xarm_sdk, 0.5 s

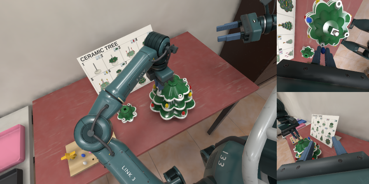R 484 -246 1111, 59 76 -26, 79 -61 0, 56. L 447 61 1021, 0 0 -100, -100 -9 0, 14. Base. Camera 128 231 1518, 56 -13 -82, -43 -89 -15
right.set_servo_cartesian([483.7, -245.9, 1111.5, 179.2, -75.2, 53.1])
right.set_gripper_position(430)
left.set_servo_cartesian([447.4, 61.3, 1020.6, 179.8, 0.1, -85.0])
left.set_gripper_position(107)
base.move(0.0, 0.0, 0.0)

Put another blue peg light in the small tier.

right.set_servo_cartesian([483.6, -245.9, 1111.5, 179.2, -75.2, 53.1])
left.set_servo_cartesian([449.3, 62.6, 1011.1, 179.8, 0.0, -85.0])
left.set_gripper_position(73)
